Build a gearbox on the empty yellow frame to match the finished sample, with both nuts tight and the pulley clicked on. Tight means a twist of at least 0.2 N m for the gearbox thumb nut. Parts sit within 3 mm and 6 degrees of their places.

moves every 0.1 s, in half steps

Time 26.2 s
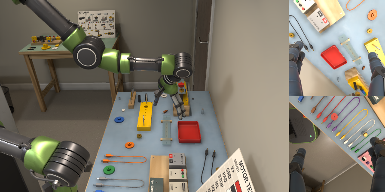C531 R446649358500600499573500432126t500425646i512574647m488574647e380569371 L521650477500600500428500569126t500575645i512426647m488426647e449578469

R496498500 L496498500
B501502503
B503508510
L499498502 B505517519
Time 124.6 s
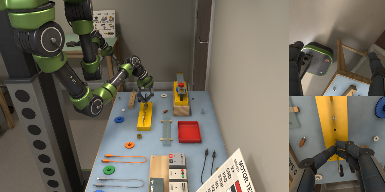C531 R495686557495600503400495507000t500492645i512506646m488508647e434645485 L428682669499600500596501526126t500575645i512426647m488426647e420651582

hold
R497502497
hold
hold
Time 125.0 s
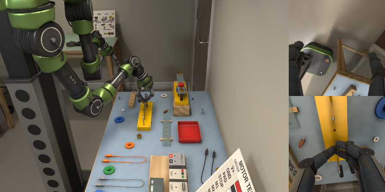C531 R495687557495600503400495507000t500492645i512506646m488508647e434645484 L428682669499600500596501526126t500575645i512426647m488426647e420651582

hold
R498500499
R500502500
R500504500
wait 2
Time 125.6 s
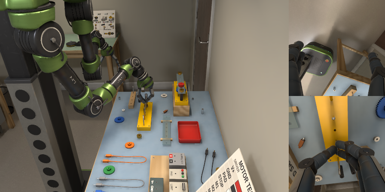C531 R495687557495600503400495507000t500492645i512506646m488508647e434645485 L428682669499600500596501526126t500575645i512426647m488426647e420651582

hold
hold
R498502499
R498504499
R498504499
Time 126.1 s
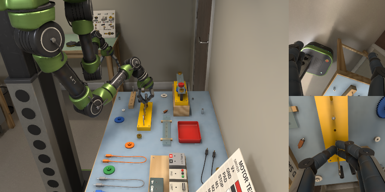C531 R495688557495600503400495507000t500492645i512506646m488508647e434645485 L428682669499600500596501526126t500575645i512426647m488426647e420651582

R499504497
R499504497
R498504499
R498502499
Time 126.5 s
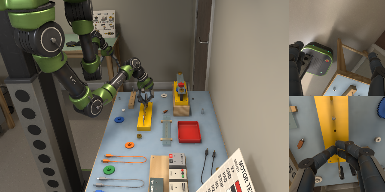C531 R495689557495600503400495507000t500492645i512506646m488508647e434645484 L428682669499600500596501526126t500575645i512426647m488426647e420651582

hold
hold
Rt500501499m500496498
Rt500501500m500499500
Rt500499500i500501500m500501500
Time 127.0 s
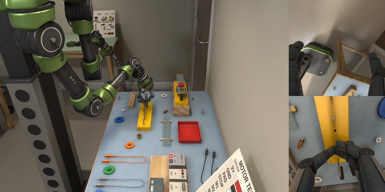C531 R495689557495600503400495507000t500491646i512506646m488508647e434645484 L428682669499600500596501526126t500575645i512426647m488426647e420651582

Rt500498500i500503500m500503500
Rt500497500i500504500m500504500
Rt500496500i500505500m500504500
Rt500491500i500509501m500509500
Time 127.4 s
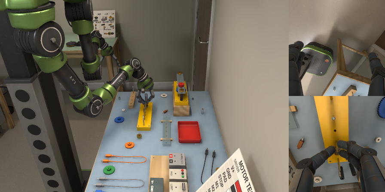C531 R495689557495600503400495507006t500488646i512510646m488512647e434645484 L428682669499600500596501526126t500575645i512426647m488426647e420651582

Ri500508501m500507500
Ri500506501
Ri500503500
Ri500502500
Rm500500499
hold
